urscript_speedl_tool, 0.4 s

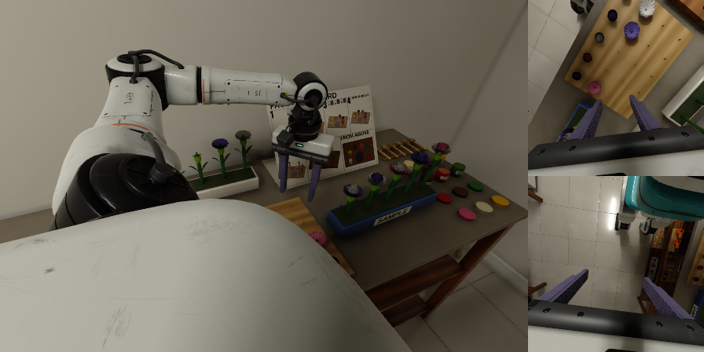R 305 231 -149, 0 100 0, -36 0 93, 128. L 85 444 488, 0 100 0, -91 0 42, 64. Base. Head 69 39. Camera 603, 0 63 78, 100 0 0

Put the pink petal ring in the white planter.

speedl(in_tool([0.000, 0.000, 0.000, 0.00, 0.00, 0.00]), a=5) # right
rq_move(0) # right
speedl(in_tool([0.038, -0.168, 0.109, -0.01, 0.00, 0.49]), a=5) # left
rq_move(128) # left
set_base([0.000, 0.000, 0.000])
set_head([0.00, 0.00])
